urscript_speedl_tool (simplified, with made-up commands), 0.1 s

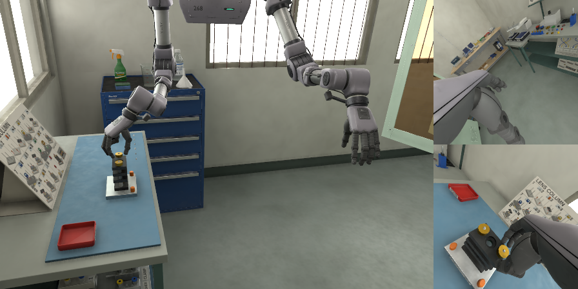R -351 563 1151, 0 100 1, -86 0 -52, 35, tips 15 22 124, 23 71 125, 5 71 125, -11 40 63, -27 38 57. L 421 434 937, 0 100 0, 0 0 100, 96, tips 15 12 123, 26 -105 124, 5 -106 125, -16 -106 122, -40 -102 103. Base. Camera 703, 1 41 91, 100 -3 0

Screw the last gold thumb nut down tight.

right: speedl(in_tool([-0.002, -0.006, -0.002, 0.07, -0.03, -2.06]), a=5)
right: rq_move(163)
right: set_thumb([0.000, 0.000, 0.000])
right: set_index([0.000, 0.000, 0.000])
right: set_middle([0.000, 0.000, 0.000])
right: set_ring([0.001, 0.007, 0.011])
right: set_little([0.000, 0.000, 0.000])
left: speedl(in_tool([0.000, 0.000, 0.000, 0.00, 0.00, 0.00]), a=5)
left: rq_move(0)
left: set_thumb([0.000, 0.000, 0.000])
left: set_index([0.000, 0.000, 0.000])
left: set_middle([0.000, 0.000, 0.000])
left: set_ring([0.000, 0.000, 0.000])
left: set_little([0.000, 0.000, 0.000])
set_base([0.000, 0.000, 0.00])
